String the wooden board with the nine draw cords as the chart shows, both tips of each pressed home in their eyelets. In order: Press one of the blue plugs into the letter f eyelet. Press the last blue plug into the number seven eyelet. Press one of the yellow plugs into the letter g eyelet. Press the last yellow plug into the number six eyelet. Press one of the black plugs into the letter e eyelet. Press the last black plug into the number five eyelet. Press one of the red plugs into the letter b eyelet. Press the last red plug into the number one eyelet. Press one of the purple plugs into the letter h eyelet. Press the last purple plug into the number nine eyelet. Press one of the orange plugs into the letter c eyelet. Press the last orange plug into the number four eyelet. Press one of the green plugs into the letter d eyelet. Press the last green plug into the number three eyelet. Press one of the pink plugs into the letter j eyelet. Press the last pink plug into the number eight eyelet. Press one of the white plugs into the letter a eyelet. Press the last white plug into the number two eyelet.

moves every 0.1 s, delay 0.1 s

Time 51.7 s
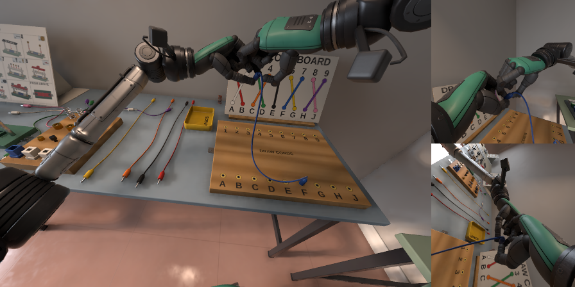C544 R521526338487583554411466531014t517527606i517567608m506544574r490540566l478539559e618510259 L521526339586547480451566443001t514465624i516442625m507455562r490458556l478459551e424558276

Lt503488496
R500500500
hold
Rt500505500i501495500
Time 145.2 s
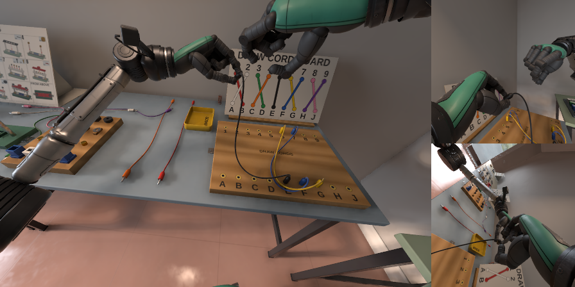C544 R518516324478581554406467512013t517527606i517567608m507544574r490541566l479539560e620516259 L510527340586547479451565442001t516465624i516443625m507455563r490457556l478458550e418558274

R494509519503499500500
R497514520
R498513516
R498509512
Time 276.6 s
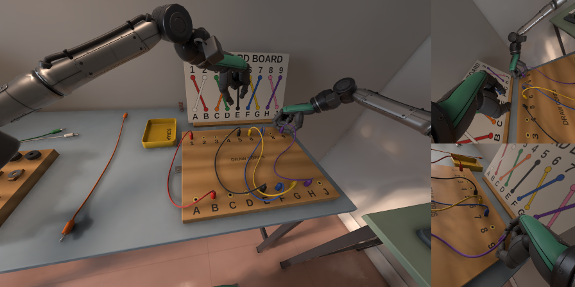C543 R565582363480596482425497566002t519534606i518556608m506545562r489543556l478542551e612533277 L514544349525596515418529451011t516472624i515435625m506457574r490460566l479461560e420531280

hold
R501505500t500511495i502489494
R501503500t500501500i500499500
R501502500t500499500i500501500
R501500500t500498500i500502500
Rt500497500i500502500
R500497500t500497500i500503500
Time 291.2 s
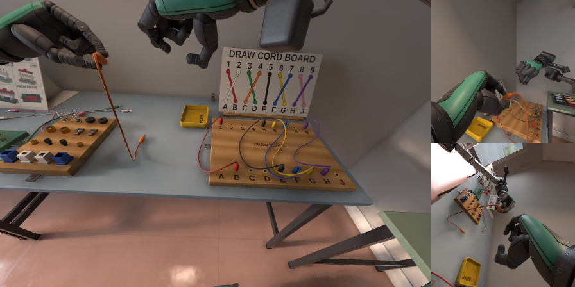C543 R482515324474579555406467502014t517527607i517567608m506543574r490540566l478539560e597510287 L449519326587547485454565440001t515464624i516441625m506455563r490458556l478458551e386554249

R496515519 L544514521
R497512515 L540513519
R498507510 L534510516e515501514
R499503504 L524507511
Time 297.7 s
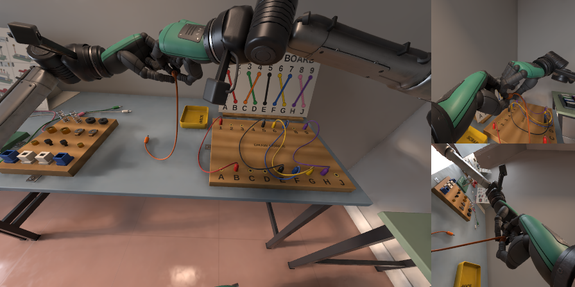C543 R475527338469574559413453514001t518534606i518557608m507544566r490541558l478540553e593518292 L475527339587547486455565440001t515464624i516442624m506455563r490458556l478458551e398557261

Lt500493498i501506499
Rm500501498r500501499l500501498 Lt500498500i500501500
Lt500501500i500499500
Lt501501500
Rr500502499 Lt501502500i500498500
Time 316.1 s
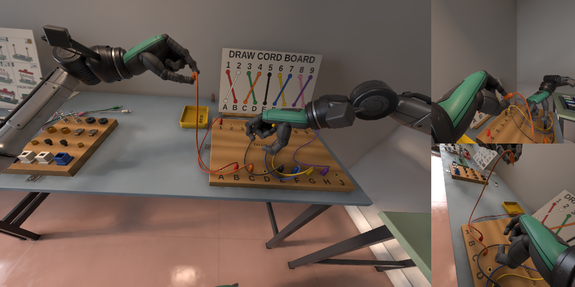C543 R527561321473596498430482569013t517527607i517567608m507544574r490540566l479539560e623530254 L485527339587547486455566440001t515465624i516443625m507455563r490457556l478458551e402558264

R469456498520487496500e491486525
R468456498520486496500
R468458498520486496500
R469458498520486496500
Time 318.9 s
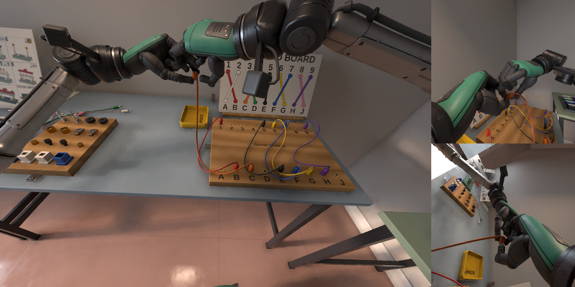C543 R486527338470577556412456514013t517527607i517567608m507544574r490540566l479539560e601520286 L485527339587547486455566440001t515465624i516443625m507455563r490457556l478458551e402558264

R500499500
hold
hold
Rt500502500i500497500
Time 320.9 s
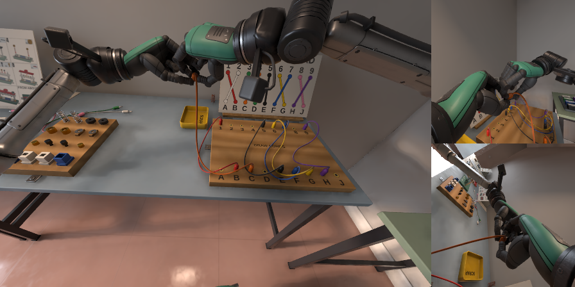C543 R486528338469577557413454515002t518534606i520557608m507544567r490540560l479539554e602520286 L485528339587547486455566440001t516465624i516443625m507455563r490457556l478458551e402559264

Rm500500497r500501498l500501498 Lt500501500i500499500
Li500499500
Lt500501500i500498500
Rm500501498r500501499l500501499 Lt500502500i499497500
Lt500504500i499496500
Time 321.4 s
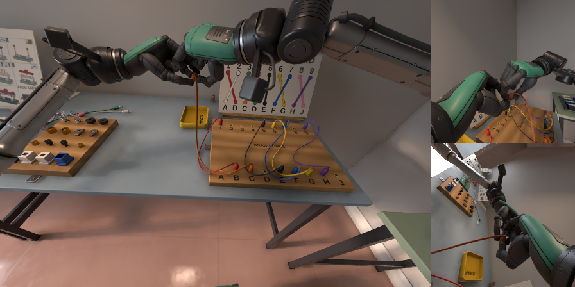C543 R486528338469577557413454515001t518534606i520557608m507544564r490541557l479540552e602520286 L485528339587547486455566440004t515468624i516441625m507455563r490457556l478458551e402559264

Li500497500
Ri500490494r499501499 Li500497500m500501504r500502503l500501501
Li500497501r500502506l501502505
Lm500502505r500502506l500501504
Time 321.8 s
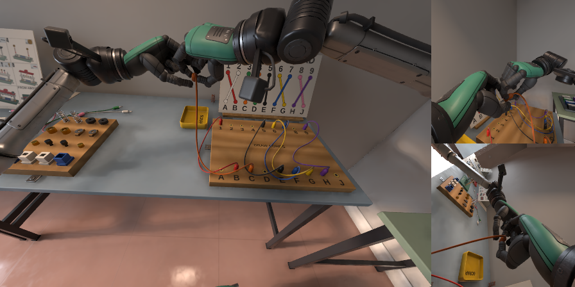C543 R486528338469577557413454515002t518534606i519557608m507545562r490542556l478541551e602520286 L485528339587547486455566440010t515471624i516437625m507456564r490458557l478459551e402559264

Lm500500506r500500502l501501506
Lr500500502
L500500501m499499504r500500502l501501504
L500501502r500501503l500500502
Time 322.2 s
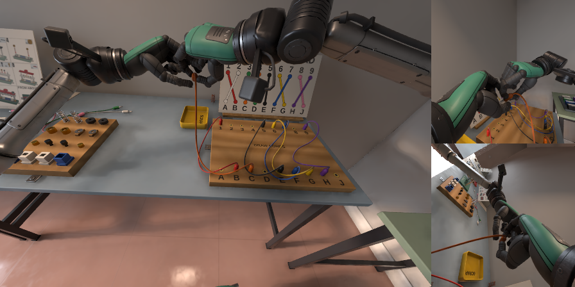C543 R486528338469577557413454515002t518534606i518557608m507545562r490543556l478541551e602520286 L485528339587547486455566440011t515472624i516435626m507457571r490460562l479461558e402559264

L499505507m500500502r500500502
L497509513i499500500r500500502
L493510517m500500501
L489509518
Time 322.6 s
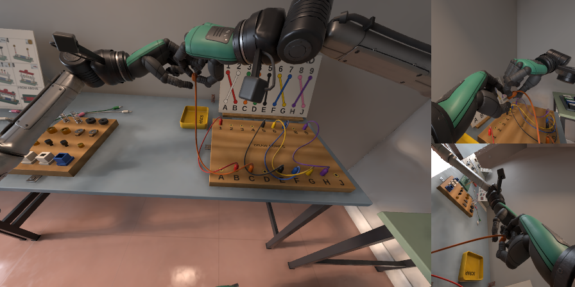C543 R486528338469577557413454515002t518534606i518557608m507545562r490543556l478541551e602520286 L485530342587547486455566440011t515472624i515434626m506457574r490460565l478461560e404559265

L488504514
L488499508
L493497503
hold
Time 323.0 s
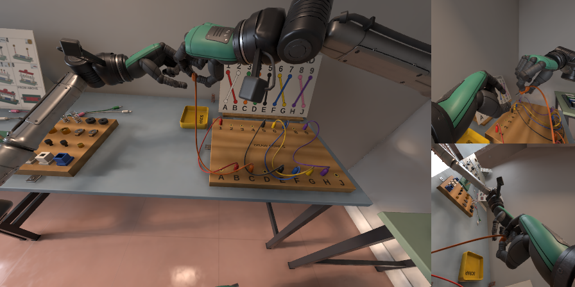C543 R486528338469577557413454515002t518534606i518557608m507545562r490543556l478541551e602520286 L480532348587547485455566440011t515472624i515434626m506457574r490460566l478461560e407558268

L500500500
hold
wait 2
L495497500
R501500500 L489494501500500501500
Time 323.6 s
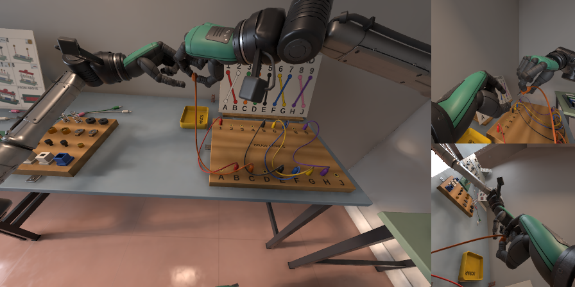C543 R486528338469577557413454515002t518534606i518557608m507545562r490543556l478541551e602520286 L479532348587547486455566440011t515472624i515434626m506457574r490460566l478461560e407558268

R504503502497501500500 L485492502501500502500
R509506506494503501500 L486493502502501505500
R517511512491505501500 L492497500504501509500
R525516517487506501500 L500502497506501512500
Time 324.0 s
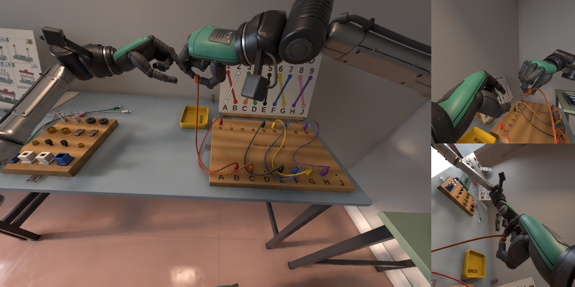C543 R488529339470579554413454519002t518534606i518557608m507545562r490543556l478541551e603521286 L474529349585550486452565441011t515472624i515434626m506457574r490460566l478461560e406554268

R531521521483508502500 L507506496508502514500
R536524524481509502500 L511508495509502516500
R537526525480510501500 L514510494509501517500
R537525525480510501500 L513510494508501517500e496487501
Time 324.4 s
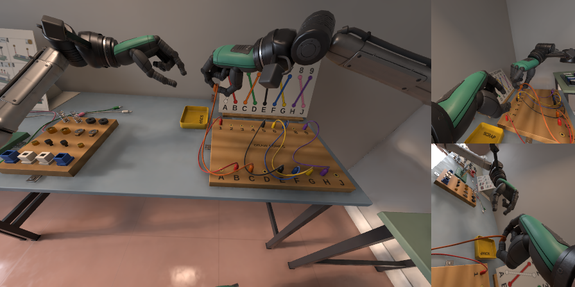C543 R501538348473589537418459539002t518534606i518557608m507545562r490543556l478541551e606524282 L475533348573568490438560449011t515472624i515434626m506457574r490460566l478461560e405550269

R537525525480510502500 L513511494508502516500e497487502
R538526526480510502500t501508496i503490493e501502499 L513510494509502516500
R538527526480509502500 L513511494509502517500
R537524525481509502500 L513510494508502516500
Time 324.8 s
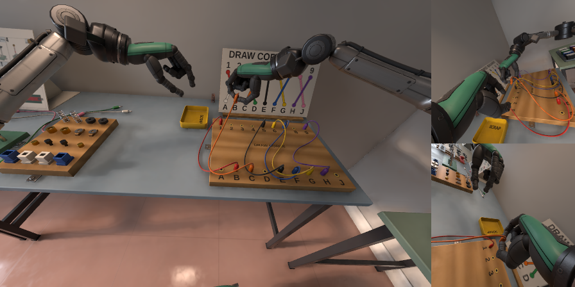C543 R517550358474596512426473562002t518534606i520557608m507545562r490543556l478541551e608527281 L480538346554584498423548458011t515472624i515434626m506457574r490460566l478461560e404545270

R534527523482509501500 L512510495507501515500
R531527521484508500500 L511508495507501513500
R525527517489506500500 L508507496506501510500
R519525513493504500500 L505504497504501506500
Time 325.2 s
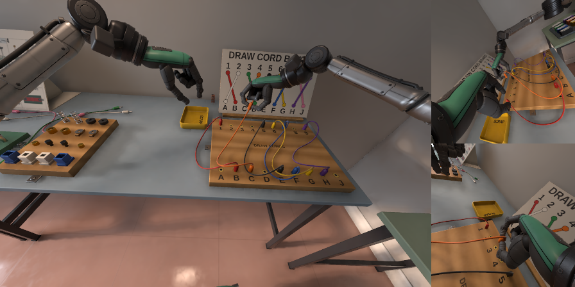C543 R532562368472595488435490576001t517534606i524556608m507545562r490543556l478541551e605529285 L484543344533594508413534464011t515472624i515434626m506457574r490460566l478461560e404541271

R513524509 L502501498501500503500
R509522507t503508497i497490493 L501500499500500501500
R505516504 L500500500
R503510502
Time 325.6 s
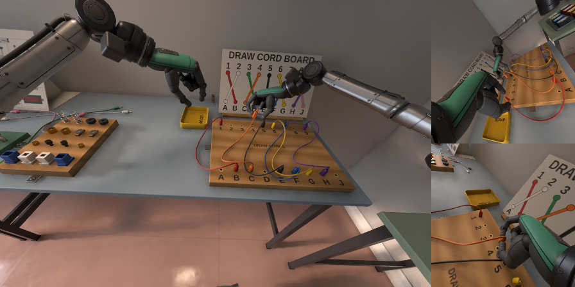C543 R538573372471594483438495578001t518534606i525556608m507545562r490543556l478541551e603533286 L486545343528596510411529466011t515472624i515434626m506457574r490460566l478461560e405540272

R502505501500500500500t500510495i495491495
hold
R500500500
hold
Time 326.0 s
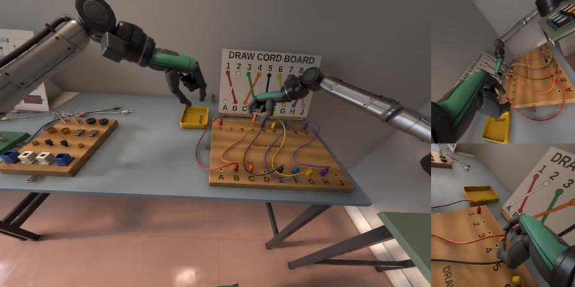C543 R539576373471594483438495578002t517534606i518557609m507545562r490543556l478541551e602534287 L486545344528596510411530466011t515472624i515434626m506457574r490460566l478461560e405540272

hold
hold
hold
R499500498501500500500t501506497i502492496
R498501496503500500500t501505498i502493497
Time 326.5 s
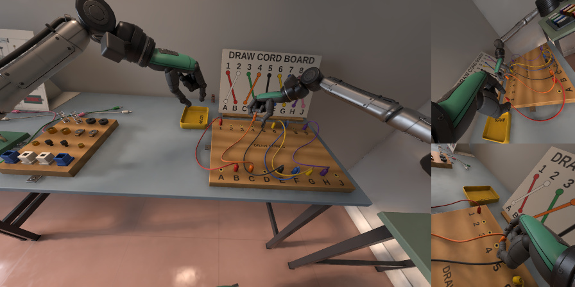C543 R539576373471594483438495578002t517534606i518557609m507545562r490543556l478541551e602534287 L486545344528596510411530466011t515472624i515434626m506457574r490460566l478461560e405540272

R498502496
R498503496502500500500
R499504498t501506497i500493496
R500505499e501498500
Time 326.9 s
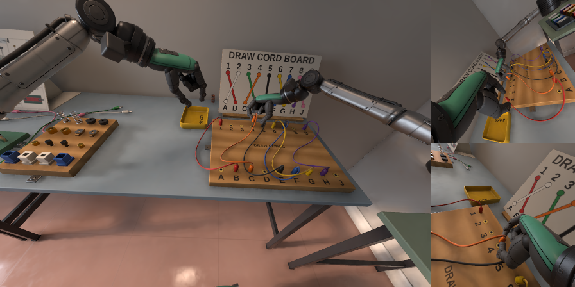C543 R538577372472595487438492578002t517534607i520557609m507545562r490543556l478541551e604535285 L486545344528595510411530466011t515472624i515434626m506457574r490460566l478461560e405540272

R500505500
R500504500
R500503499
R500503499
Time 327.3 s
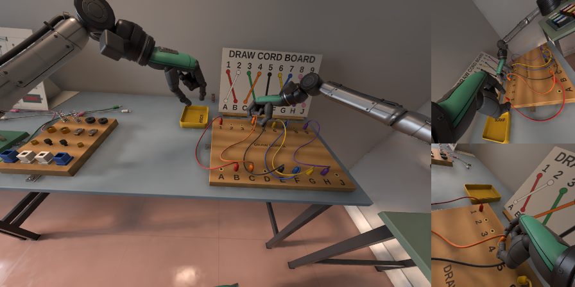C543 R538579371471595487438492578002t518534607i518557609m507545562r490543556l478541551e605534284 L486544343528596510411530466011t515472624i515434626m506457574r490460566l478461560e405539272

hold
hold
hold
R500502500t501509496i502491495m500500501
R500503500t501512494i502488493
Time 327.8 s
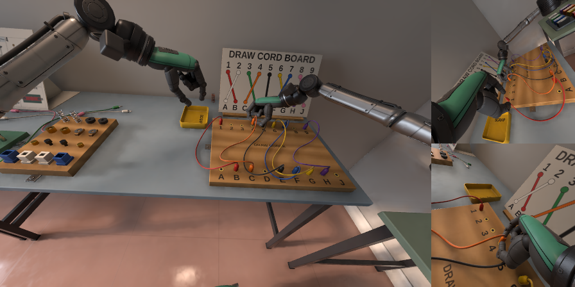C543 R538579371471595487438492578002t518534606i518557609m507545562r490543556l478541551e605534284 L486544343528596510411530466011t515472624i515434626m506457574r490460566l478461560e405539272

R500506500t501514493i503486492
R500509500t502516492i503484490
R500511500t502518490i504483488
R501510499t502520489i504481487m500500499
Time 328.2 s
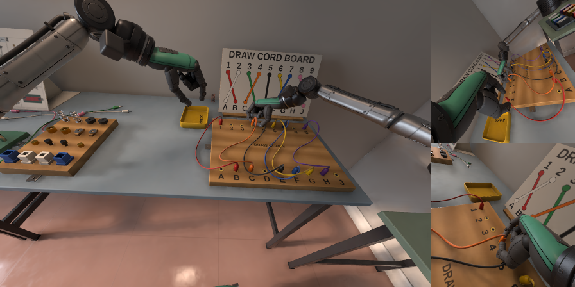C543 R538581372471595487438492578002t518534606i518557609m507545563r490543556l478541551e604535285 L486544343528595510411530466011t515472624i515434626m506457574r490460566l478461560e405540272

R500510499t503521487i505479485
R500510500t502521487
hold
Ri505480486
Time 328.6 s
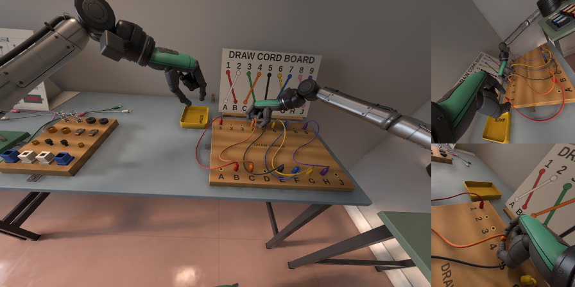C543 R538583372471595487438492578002t518534606i518556608m507545562r490543556l478541551e604536285 L486544343528595510411530466011t515472624i515434626m506457574r490460566l478461560e405540272

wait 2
R500504499t502519489i504482488m500500501
R500503499t501510495i502492494m500499505r501498503l500499501
R500502499t500498500i500505498m500497508r500499505l501498506
R500501499t499494500i499510500m500499507r500499506l501498507
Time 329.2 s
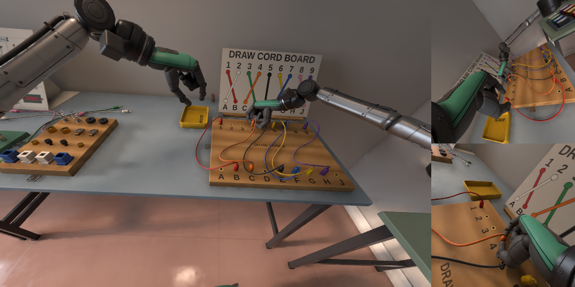C543 R539583372471595487438492578002t518534606i519557608m507545564r490542557l478541551e604536285 L486544343528595510411530466011t515472624i515434626m506457574r490460566l478461560e405539272

Rt499492501i498511501m499500506r500499504
R500498500t499493501i499507501m499501504r500500502l500500503
R501496501t500498501i500502500r500500502
R503494503i500499500r500500502
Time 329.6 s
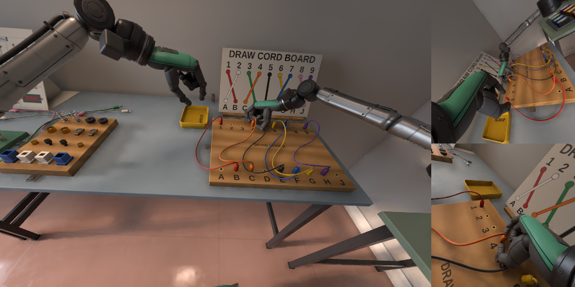C543 R539583371472595487438492578014t517527606i517568608m506543573r490541563l479539558e605536284 L486544343528596510411530466011t515472624i515434626m506457574r490460566l478461560e405539272

R506491505t500501500r500500502
R508486506
R510479506r500499501
R511474503
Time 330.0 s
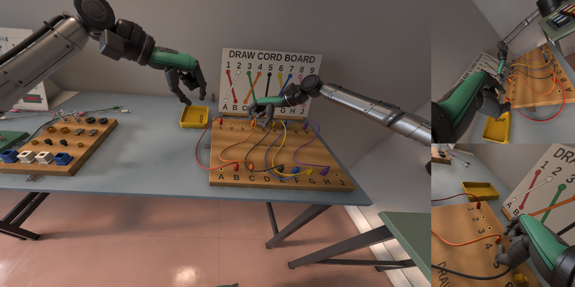C543 R541579373472595487438492578014t517527607i517567608m506544574r490541565l478539559e604535285 L486544343528596510411530466011t515472624i515434626m506457574r490460566l478461560e405539272

R509471494
R506470483
R503469472e518488480
R501471464
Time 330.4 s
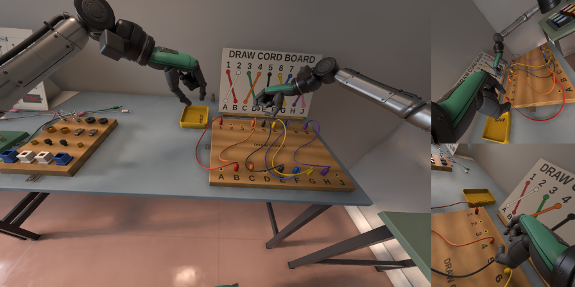C543 R545567371471595487438492578013t517527607i517567608m506544574r490540566l478539559e607532282 L486544343528595510411530466011t515472624i515434626m506457574r490460566l478461560e405539272

R500471460
R500472459499500501500
R499474463
R499477468
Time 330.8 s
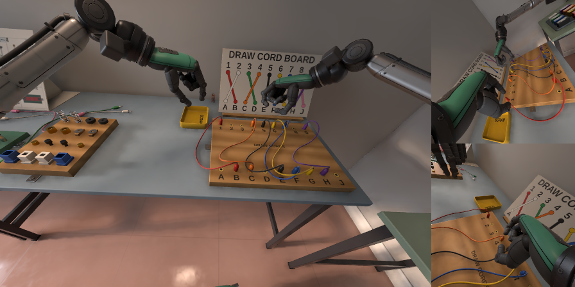C543 R545555355471595488438492578013t517527607i517567608m506544574r490540566l478539559e615528271 L486544343528595510411530466011t515472624i515434626m506457574r490460566l478461560e405540272

R500483476
R500489484
R499495493
hold
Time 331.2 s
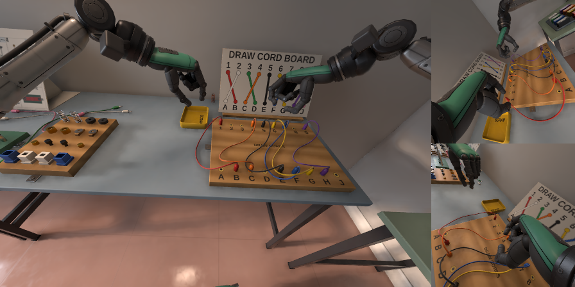C543 R545547344471595487438492578013t517527607i517567608m506544574r490540566l478539559e619528265 L486544343528595510411530466011t515472624i515434626m506457574r490460566l478461560e405540272

R500500500
hold
B500501499
B505506492
